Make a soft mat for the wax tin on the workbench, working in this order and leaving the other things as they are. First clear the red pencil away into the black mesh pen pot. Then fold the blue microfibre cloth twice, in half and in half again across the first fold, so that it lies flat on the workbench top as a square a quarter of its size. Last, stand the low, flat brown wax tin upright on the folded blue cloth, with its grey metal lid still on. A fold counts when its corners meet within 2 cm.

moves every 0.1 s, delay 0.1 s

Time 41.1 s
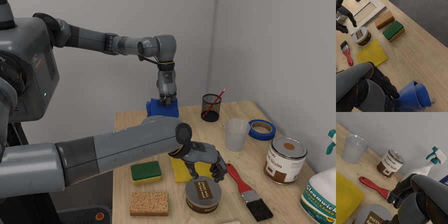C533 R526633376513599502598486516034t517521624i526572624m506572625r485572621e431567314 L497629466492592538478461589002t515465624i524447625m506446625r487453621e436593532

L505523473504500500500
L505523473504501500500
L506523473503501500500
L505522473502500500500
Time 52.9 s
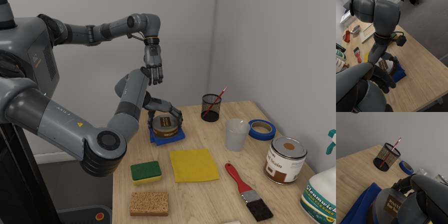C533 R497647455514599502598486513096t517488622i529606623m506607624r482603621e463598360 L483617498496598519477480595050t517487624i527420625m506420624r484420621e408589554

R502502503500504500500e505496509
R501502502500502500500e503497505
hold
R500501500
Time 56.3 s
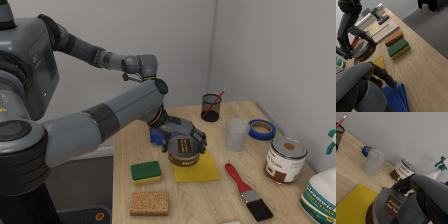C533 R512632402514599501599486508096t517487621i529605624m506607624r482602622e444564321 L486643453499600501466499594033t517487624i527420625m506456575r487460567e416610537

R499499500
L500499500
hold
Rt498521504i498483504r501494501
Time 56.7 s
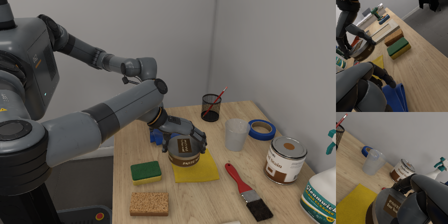C533 R512632402514599501599486508096t517487621i529605624m506607624r482602622e444564321 L486645453500600500465500594033t517487624i527420625m506456575r487460567e416611536

hold
L499502500499497500500
L498505500498494499500
L498507500496491499500
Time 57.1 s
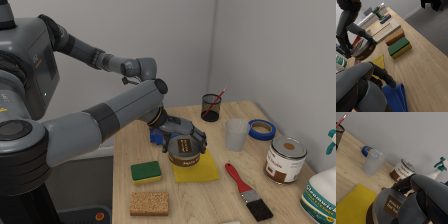C533 R512632402514599501599486508096t516487621i529605624m506607624r482602621e444564321 L486645452500600499462501593033t517487624i527420625m506456575r487460567e415611536

L497509500495489499500
L497510500496490498500
L498510500497492498500
L499510500498495499500
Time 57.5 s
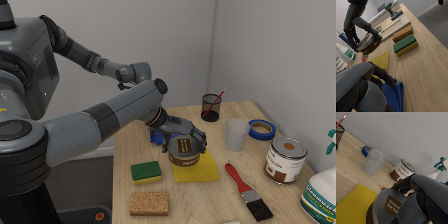C533 R512632403514599501599486508096t516487621i529605624m506607624r482602621e444564321 L485649452503600493450507586033t517487624i527420625m506456575r487460567e408616536

R500499500t500520504i498482504m499492501r501493501 L499511500
L500510500
L501508500
L501506500499503500500
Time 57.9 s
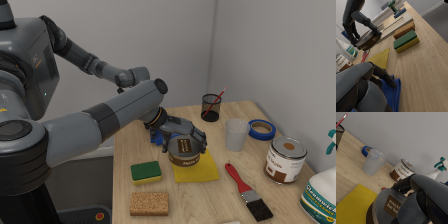C533 R512632402514599501599486508096t516487621i529605624m506607624r482602621e444564321 L485654452503600492447508584033t517487624i527420625m506456575r487460567e405618536

L501504500499505500500
L502502500500506500500
Rt501520504m499492501r501493501 L502502500500506500500
L501502500500504500500
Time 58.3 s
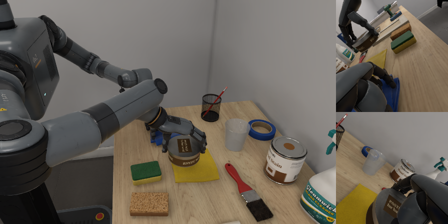C533 R512632403514599501599486508096t516487621i529605624m506607624r482602621e444564321 L486655452503600491453509588033t517488624i527420625m506456575r487460567e407617536

L501502501500502500500
hold
Lt498500500
Lt498501500i500498500
L501502500500499500500t498507500i501492500
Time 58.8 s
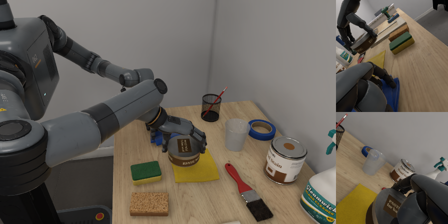C533 R512632402514599501599486508096t517487622i529605624m506607624r482602621e444564321 L486655452503600491456509589033t518488624i527420625m506456575r487460567e408616536

L502502499501497500500t498515500i502484500
L503502499501496500500t498517499i502483499
L503502499500496500500t498516499i501487499
L503502499500496500500t499511498
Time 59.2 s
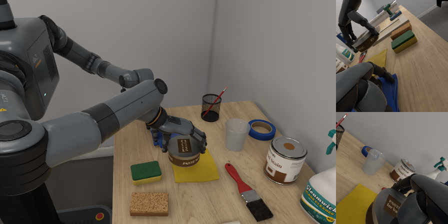C533 R512632402514599501599486508096t517487622i529605624m506607624r482602621e444564321 L487655452503600492452509587054t516501624i528404625m506456575r487460567e408617535

L503502499500496500500t500505499
L503502499501495500500t501492501i499509501m500500499r500500499
L502501499501495500500t502483502i499517502m500500497r500500497
Rt499520504i498481504m499492501r502492501 L502501498500496500500t501477502i498521501
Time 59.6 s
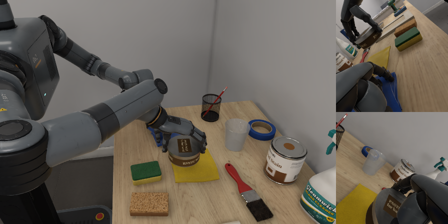C533 R512632403514599501599486508096t517487622i529605624m506607624r482602621e444564321 L488655451503600493446508584058t516505623i528404625m506456574r487460566e408618534

L502502498500497500500t501482501m500500497r500500497
L501503499500498500500t501490500i500508500m500500497r500500497
L501503501t501492499i500506499m500500497r500500497
Lm500500497r500500497
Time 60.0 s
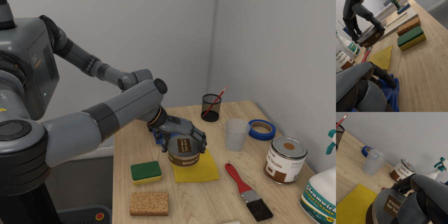C533 R512632402514599501599486508096t517487621i529605624m506607624r482602621e444564321 L489655450504600493443508582033t517488624i527420626m506456570r487460562e408619533

Lt500496499i500503499m500500497r500500497
Lt500497500i500503500r500499499
Li500502500m500499500r500499501
Lt500499500m500500502
L500502500t499502500i500499500m500500503r500500502
Lt500508500i501493500m500501504r500501504
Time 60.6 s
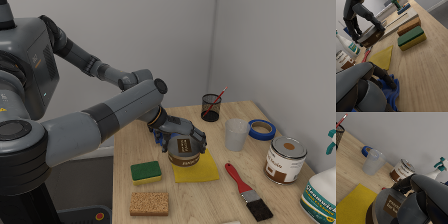C533 R512632402514599501599486508096t517487621i529605624m506607624r482602621e444564321 L489655451504600493443508582028t517484624i526423625m506456568r487459560e408619533

L500502500t500513500i501488500m500500505r500501505
L501502499t500513500i501488500m500500505r500500505
L501502499t500512500i501491500r500500503
L500502499t499509499i500494500
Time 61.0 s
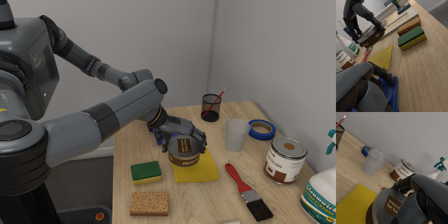C533 R512632402514599501599486508096t517487621i529605624m506607624r482602621e444564321 L489655450504600493443508582041t517492624i527413625m506456574r487460566e409619532

L500502500t499507499
hold
Lt500499500i500501500
Lt500492501i499507501m500500498r500500498
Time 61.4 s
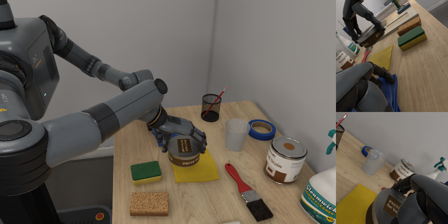C533 R512632402514599501599486508096t517487621i529605624m506607624r482602621e444564321 L490655450504600493443508582052t517500623i528408625m506456575r487460567e409619532

Lt500486501i499512501m500500497r500500497
Lt500485501i499513500
Lm500500497r500500497
Lt501492499i500506499m500500497r500500497
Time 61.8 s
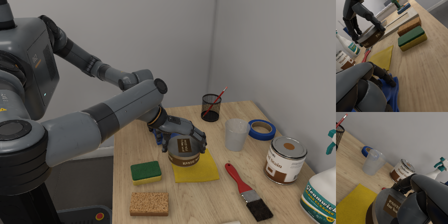C533 R512632402514599501599486508096t517487621i529605624m506607624r482602621e444564321 L490655450504600493443508582036t516490624i527418626m506456572r487460564e409619532

Li500504499m500500497r500500497
Lm500500497r500500497
Lt500497500i500504500m500500497r500499498
Rt498521504m499492501r502492502 Li500503500
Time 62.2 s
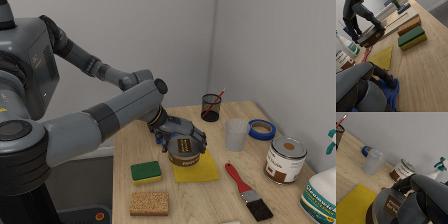C533 R512632402514599501599486508096t517487621i529605624m506607624r482602621e444564321 L490655450504600493443508582028t517484623i526421625m506456568r487460560e409619532

L500501500502500501500t500499500i500502500m500500501r500499501
L500500500506500504500t500499500i500502500m500500502r500500502
Rm499492501r502493501 L500498500509500506500m500500503r500500503
L501498499510500507500m500500503r500501503
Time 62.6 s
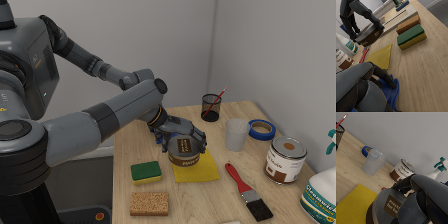C533 R512632403514599501599486508096t516487621i529605624m506607624r482602622e444564321 L490655450500600498443501582027t517482623i526422625m506456569r487459561e411618531

L501498499509500506500m500500503
Rm499492501r502492501 L501499499506500504500i500501500r500500502
L501500499503500502500m500500502
L501500498
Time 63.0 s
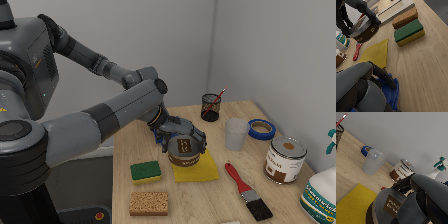C533 R512632402514599501599486508096t516487621i529605624m506607624r482602621e444564321 L490654449493599509444489582026t517482623i526423625m506456572r487459564e419616529

Lr500500501
hold
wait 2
L501500498m500500501
L502500496
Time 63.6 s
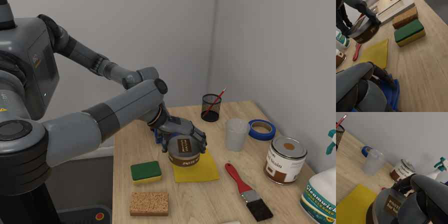C533 R512632403514599501599486508096t516487621i529605624m506607624r482602621e444564321 L490654449493599509444488582025t517482623i526424625m506456573r487459565e419616528

Rt500520504m499492501r502492502 L502500495i500500501
L501500495
L501501495
Rm499492501r502493501 L501501495t500498500i500500499
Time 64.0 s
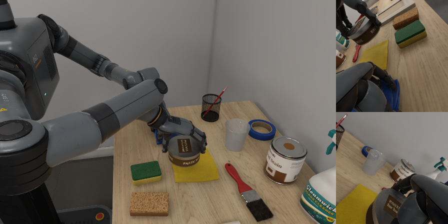C533 R512632402514599501599486508096t516487621i529605624m506607624r482602622e444564321 L491653447493599509444488582025t517482623i526426625m506456574r487459565e421616527

L502501495
L502501495i500499500
hold
hold
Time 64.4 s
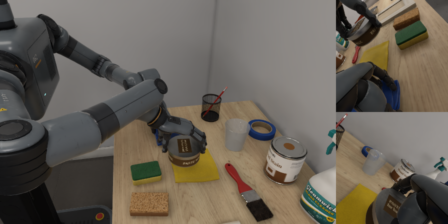C533 R512632402514599501599486508096t517487621i529605624m506607624r482602622e444564321 L492654445493599509444488582022t517481623i526427624m506456574r487459565e422616525

L499500500
hold
R501499499
R505501491 L498499500t499506501i500493501r500500501
R509503481t501521504m499492501r502493501 L497497500t499518502i502481502m500500501
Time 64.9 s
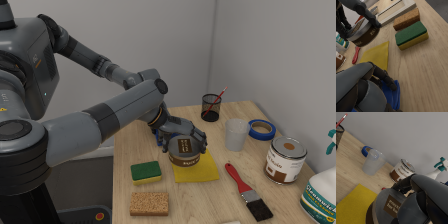C533 R513632402514599501599486508096t517487621i529605624m506607624r482602622e444564321 L492654445493599509444488582022t517481624i526427625m506456574r487459565e422616525

R514506471m499492501r502493501 L497495499t499526500i502475501
R518507463m499492501r502493501 L497495499t500521498i502477498r500501501
R520508460m499492501r502493501 L496495500i502484497
R520509462m499492501r502493501 L496494501i501493498
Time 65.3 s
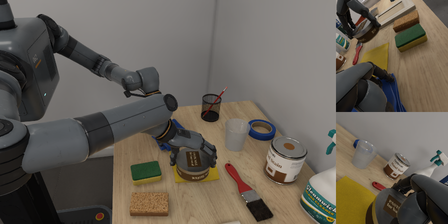C533 R520635388514599501599486508096t518487622i529605624m506607624r482602622e439562318 L490652444493599509444488582061t516506624i528401626m506456575r487460567e422616525

R515514471t499520504m499492501r502493501 L495493501i500498499
R510518480m499492501r502493501 L495493502i500501500
R505522490m499492501r502492501 L496492504499502499500
R502523497 L497492506497505498500i500501500
